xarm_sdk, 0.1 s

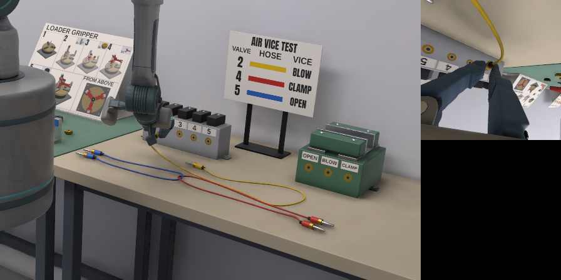R 648 82 75, 70 44 -57, -52 86 2, 12. Camera -696 -1135 607, 76 58 -29, 62 -78 9
arm.set_servo_cartesian([647.6, 82.3, 74.7, 177.6, 55.2, -150.9])
arm.set_gripper_position(113)

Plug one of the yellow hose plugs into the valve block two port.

arm.set_servo_cartesian([659.2, 107.6, 72.2, 179.5, 55.3, -159.7])
arm.set_gripper_position(75)
